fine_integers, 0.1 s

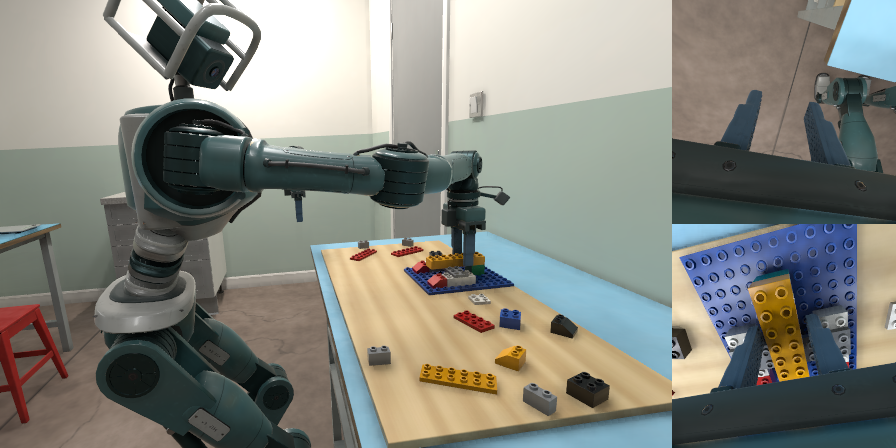R 591 -146 61, 1 -1 -100, -15 -99 1, 43. L 328 398 90, 0 0 -100, -16 -99 0, 43. Base. Camera 79 -852 325, 28 94 -21, 95 -30 -5
59056,-14601,6143,31265,-2294,99,4258,32771,39815,8966,-31301,2584,2,4256,0,0,0

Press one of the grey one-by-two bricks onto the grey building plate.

59057,-14602,6443,31270,-2288,91,4258,32784,39816,8966,-31300,2583,-7,4256,-23,1,-1
